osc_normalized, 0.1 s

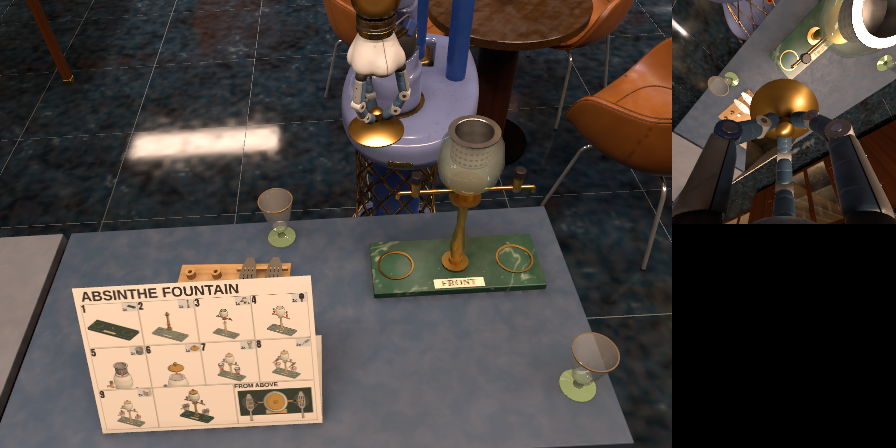R 464 11 464, 0 0 -100, 87 50 0, 16, tips 0 -15 146, 15 8 146, -14 9 146. Base. Camera 1267 114 1065, -66 -15 -74, -17 98 -5

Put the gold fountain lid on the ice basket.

[-0.020, 0.071, 0.029, 0.000, 0.000, 0.000, 0.98, 0.000, 0.000, 0.000, 0.000, 0.000, 0.000, 0.000, 0.000, 0.000, 0.000, 0.000, 0.000]
